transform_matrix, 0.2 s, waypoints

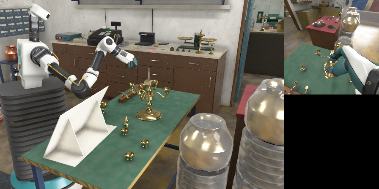R 545 -442 335, 47 27 -84, 50 -87 0, 20, tips 16 29 125, 21 64 125, 4 64 125, -10 38 59, -21 38 54. Base. Camera -235 -1754 740, 51 78 -37, 84 -55 -1
matrix: 0.730 0.497 0.469 0.545 0.419 -0.868 0.269 -0.442 0.541 0.000 -0.841 0.335; gripper: 0.020; thumb: 0.016 0.029 0.125; index: 0.021 0.064 0.125; middle: 0.004 0.064 0.125; ring: -0.010 0.038 0.059; little: -0.021 0.038 0.054
base: 0.000 0.000 0.000

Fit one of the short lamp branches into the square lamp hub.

matrix: 0.693 0.592 0.411 0.548 0.505 -0.806 0.309 -0.395 0.515 -0.007 -0.857 0.325; gripper: 0.021; thumb: 0.016 0.028 0.124; ring: -0.010 0.037 0.059; little: -0.021 0.038 0.055
